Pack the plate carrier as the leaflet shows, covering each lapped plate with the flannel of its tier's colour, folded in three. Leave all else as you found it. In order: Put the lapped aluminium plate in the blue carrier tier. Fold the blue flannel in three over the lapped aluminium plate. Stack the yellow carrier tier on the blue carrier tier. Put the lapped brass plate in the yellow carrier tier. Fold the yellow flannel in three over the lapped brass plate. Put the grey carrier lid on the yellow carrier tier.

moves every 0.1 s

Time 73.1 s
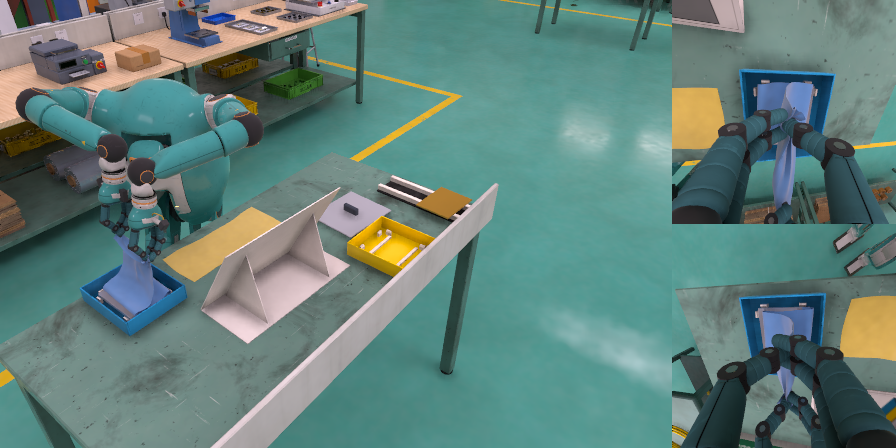C535 R349715549489598486561517578000t500499642i512495643m488496645e292644595 L373722531490599486440483422000t500507645i512496646m488497647e435656586

R514528518504500497500e504510496 L514527518504500497500
R511528514504500497500 L511528514504500497500
R507528507504500497500 L508528508504500497500
R496526494503500497500 L498523496504500497500
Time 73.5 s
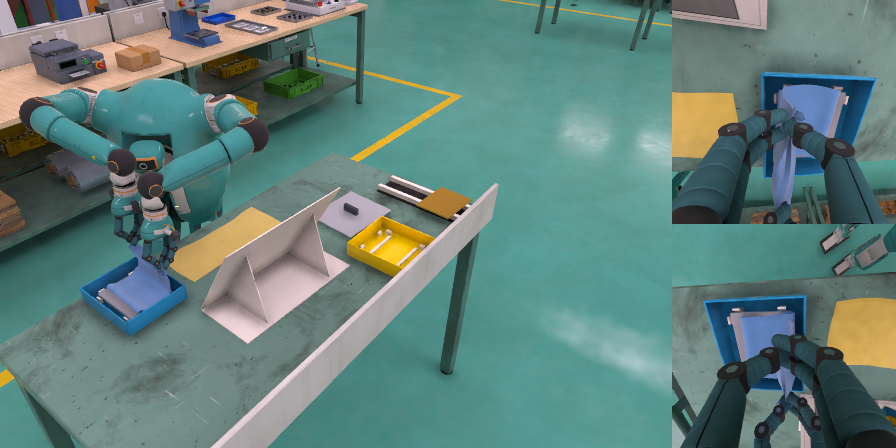C535 R353727554494599492561510578000t500499642i512495643m488496645e293649593 L377733536494599492439490422000t500507645i512496646m488497647e439660586

R486523482503500497500 L489519485503500497500
R480521475503500498500 L484516480503500498500
R480520474503500498500 L484515480503500498500
R482520475502499498500e497519496 L484515480502500498500
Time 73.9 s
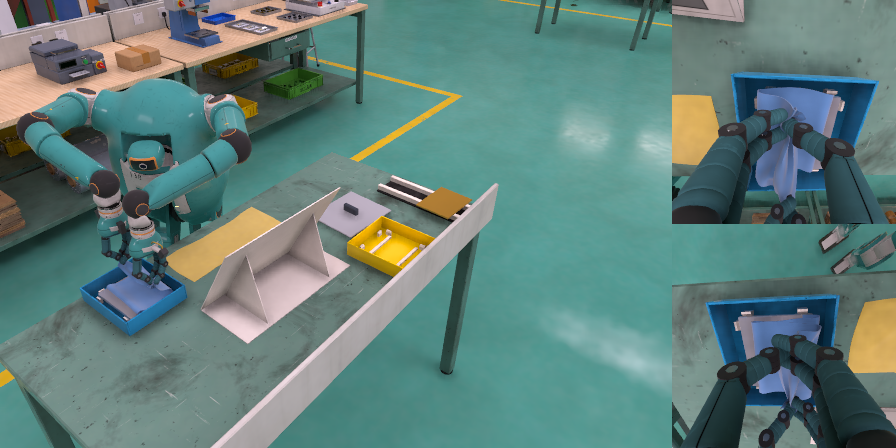C535 R345736544497600497562504579000t500500642i512495643m488496645e290659591 L371740528497600497438496421000t500507645i512496646m488497647e427666581

R482522475502500498500e499520497 L484516479502500498500
R483524478502500498500e501523497 L486517481502500498500
R485526482502500498500e501524497 L489519484502500498500
R493524491e502518498 L495520493
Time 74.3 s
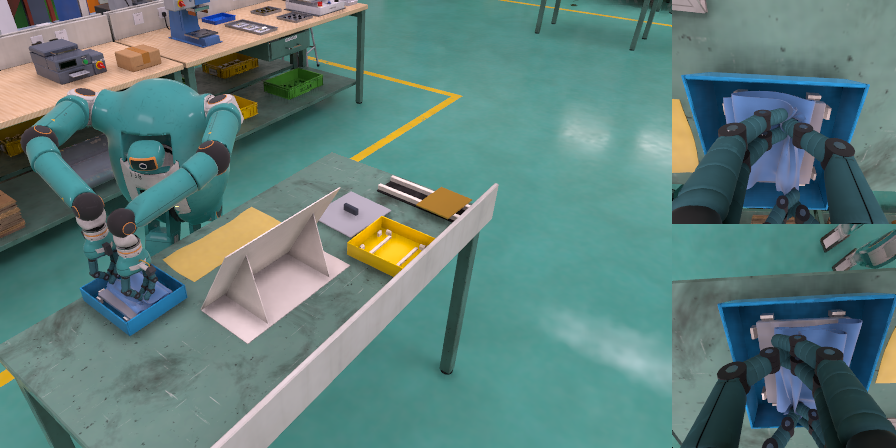C535 R338746535500600500561500579000t500500642i512495642m488496645e290668589 L365748520500600501438500421000t500507645i512496646m488497647e412674578

R499522500 L500518500
R502512502 L502510502
R501504501500500500500
hold
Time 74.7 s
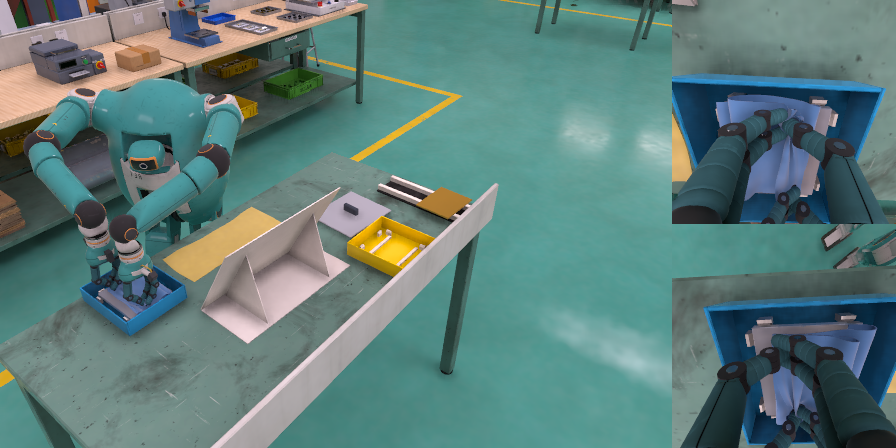C535 R339751536500600500561500579000t500500642i512495642m488496645e290672589 L366751521500600500438500421000t500507645i512496646m488497647e411676578

hold
hold
hold
R501489503499500501500 L501490503499500501500
R502476505497500502500 L502479505497500502500
